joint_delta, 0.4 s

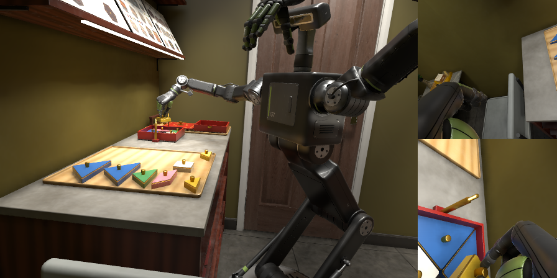R joints 136 99 -121 67 101 -66 -66, 377 -705 992, 15 -30 -94, 90 43 0, 3, tips 15 33 124, 16 56 126, 7 45 63, -10 42 56, -22 41 51. L joints 7 130 38 113 122 -78 43, 342 253 1276, 0 0 -100, -100 0 0, 96, tips 15 12 123, 21 -106 124, 4 -106 125, -13 -107 122, -28 -104 102. Torso joints 402. Base. Camera 705 789 1196, -38 -90 -22, -93 38 4

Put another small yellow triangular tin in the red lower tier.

R483491429413612535357497t501512496i502489495m500500500r500500500l501500501 L500499500500500500500500 B500500500
